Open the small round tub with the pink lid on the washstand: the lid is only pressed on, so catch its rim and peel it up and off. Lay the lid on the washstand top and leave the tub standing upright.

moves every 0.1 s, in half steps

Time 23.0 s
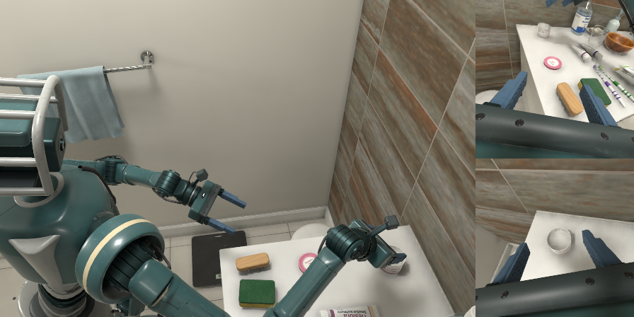C546 R581716378565565540552500415082e494718316 L486722401588536470467500405082e380729456

hold
hold
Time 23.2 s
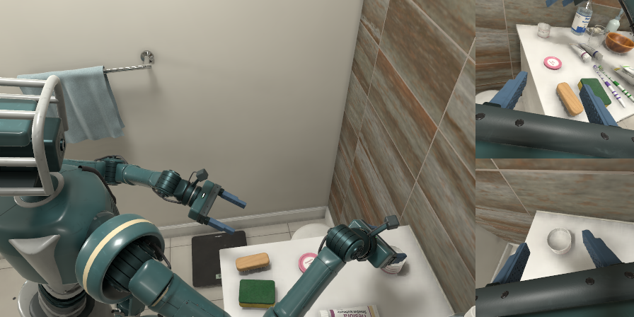C546 R581716378565565540552500415082e494718316 L486722401588536470468500405082e380729456

hold
hold
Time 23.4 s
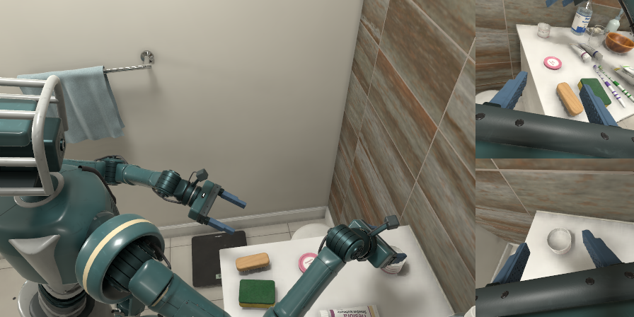C546 R581716378565565540552500415082e494718316 L486722401588536470468500405082e380729456

hold
hold
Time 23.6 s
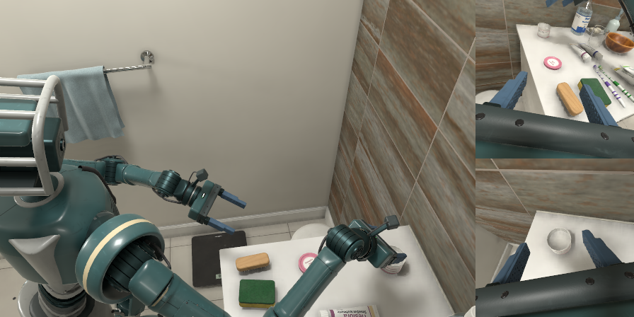C546 R581716378565565540552500415082e494718316 L486722401588536470468500405082e380729456

hold
hold
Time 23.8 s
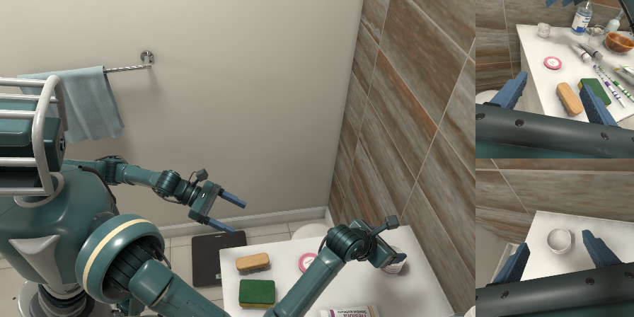C546 R581716378565565540552500415082e494718316 L486722401588536470467500405082e380729456

done
